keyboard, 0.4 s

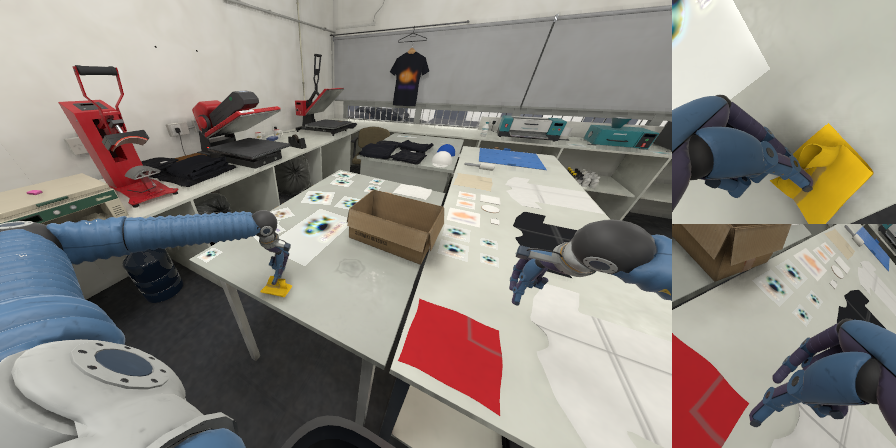R 444 446 373, -12 99 -4, 41 8 91, 17, tips 17 18 144, 15 67 142, 6 33 80, -9 31 70. L -224 619 583, -18 88 -44, -32 -48 -82, 0, tips 17 -29 145, 15 -44 144, 7 -37 69, -9 -35 58. Camera 649, 0 54 84, 100 1 0

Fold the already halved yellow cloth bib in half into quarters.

R> w1 z2 L> d2 f8 w1 k11 e2 j4
